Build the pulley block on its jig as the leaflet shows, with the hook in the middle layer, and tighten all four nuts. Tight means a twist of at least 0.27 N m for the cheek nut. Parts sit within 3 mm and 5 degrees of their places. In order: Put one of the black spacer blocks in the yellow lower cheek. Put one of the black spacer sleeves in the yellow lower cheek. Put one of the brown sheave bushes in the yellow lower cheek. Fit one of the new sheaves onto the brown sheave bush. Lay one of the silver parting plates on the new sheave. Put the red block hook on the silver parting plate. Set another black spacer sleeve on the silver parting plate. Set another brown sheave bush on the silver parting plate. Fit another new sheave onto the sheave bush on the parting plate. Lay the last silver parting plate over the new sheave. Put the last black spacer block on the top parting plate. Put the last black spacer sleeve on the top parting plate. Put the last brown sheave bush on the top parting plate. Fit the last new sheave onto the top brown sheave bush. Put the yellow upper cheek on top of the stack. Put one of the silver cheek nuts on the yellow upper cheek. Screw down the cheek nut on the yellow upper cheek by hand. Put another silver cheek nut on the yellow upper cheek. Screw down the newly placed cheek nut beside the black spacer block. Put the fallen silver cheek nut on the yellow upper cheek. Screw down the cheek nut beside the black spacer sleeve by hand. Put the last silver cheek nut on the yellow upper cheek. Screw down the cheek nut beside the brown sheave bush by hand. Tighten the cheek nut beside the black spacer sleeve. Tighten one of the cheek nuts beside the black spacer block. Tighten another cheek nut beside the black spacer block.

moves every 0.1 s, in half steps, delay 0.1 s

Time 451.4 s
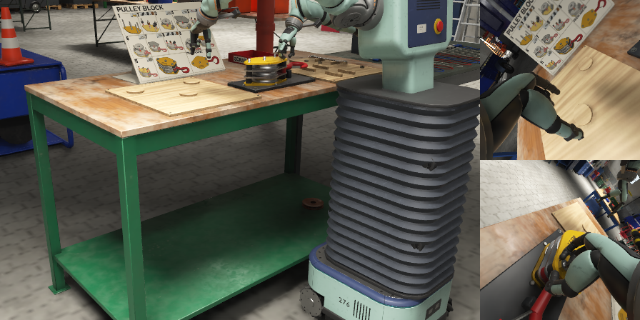C521 R541581715498600501432499427015t515521591i515561593m506536562e621555761 L469568653501600499565499424048t513502605i512419606m505463562e523498581

R458500505t499500500
R483500469
R515496460
R545494474i499501500
R546494496t506502500
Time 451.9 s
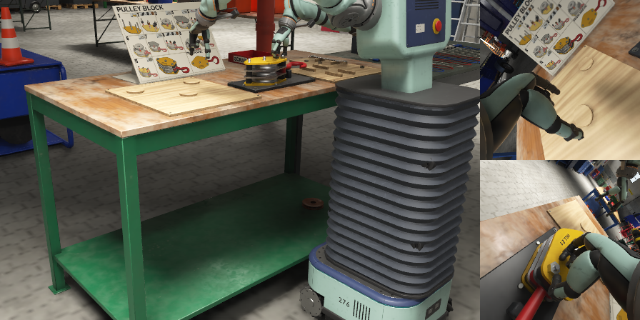C521 R537582713499600501431500427014t509519591i515556592m506536562e616554758 L468569655502600499565498424048t513502605i512419606m505463562e523498581

R522494530t505503499
R491496539t502501499
R461498526i500499500
R460500503t499500500
R485500470
